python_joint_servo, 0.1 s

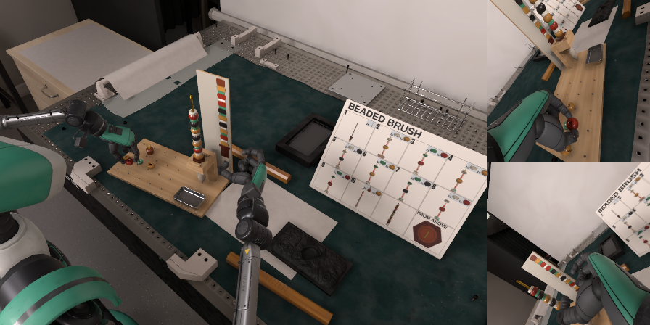R joints 59 76 -41 117 -48 13 -139, 568 -154 1076, 13 99 0, 99 -13 0, 28, tips 16 17 107, 16 77 108, 6 44 74, -10 40 66, -22 39 60. L joints 72 81 -56 125 85 -57 3, 481 232 869, 0 0 -100, -78 63 0, 12, tips 15 -28 124, 15 -65 126, 7 -45 63, -10 -42 56, -22 -42 51. Torso joints 156. Base. Camera 116 -598 1706, 52 47 -72, 66 -75 -1
right.servo_j([1.022, 1.322, -0.712, 2.034, -0.830, 0.229, -2.420])
right.gripper.move(0.028)
right.move_thumb(0.016, 0.017, 0.107)
right.move_index(0.016, 0.077, 0.108)
right.move_middle(0.006, 0.044, 0.074)
right.move_ring(-0.010, 0.040, 0.066)
right.move_little(-0.022, 0.039, 0.060)
left.servo_j([1.258, 1.421, -0.986, 2.177, 1.490, -0.994, 0.057])
left.gripper.move(0.012)
left.move_thumb(0.015, -0.028, 0.124)
left.move_index(0.015, -0.065, 0.126)
left.move_middle(0.007, -0.045, 0.063)
left.move_ring(-0.010, -0.042, 0.056)
left.move_little(-0.022, -0.042, 0.051)
torso.move(0.156)
base.move(0.000, 0.000, 0.000)

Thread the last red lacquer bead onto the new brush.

right.servo_j([1.021, 1.322, -0.711, 2.033, -0.829, 0.230, -2.420])
right.move_index(0.017, 0.077, 0.108)
right.move_middle(0.007, 0.044, 0.074)
right.move_little(-0.021, 0.039, 0.060)
left.servo_j([1.338, 1.361, -0.925, 2.167, 1.498, -1.138, 0.150])
left.gripper.move(0.000)
left.move_thumb(0.016, -0.039, 0.122)
left.move_index(0.017, -0.054, 0.123)
left.move_little(-0.021, -0.042, 0.051)
